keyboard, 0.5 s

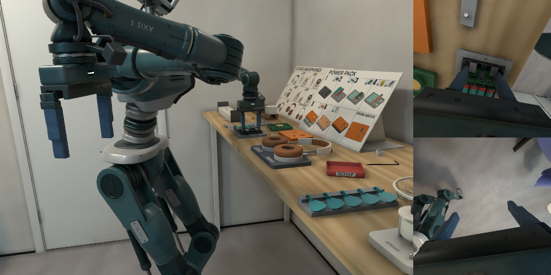R -202 124 515, 0 100 0, -27 0 -96, 110. L 180 313 1387, 0 100 0, -98 0 -18, 57. Base. Camera 1200, -1 24 97, 100 4 0

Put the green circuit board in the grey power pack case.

L> a1 f4 w1 x10
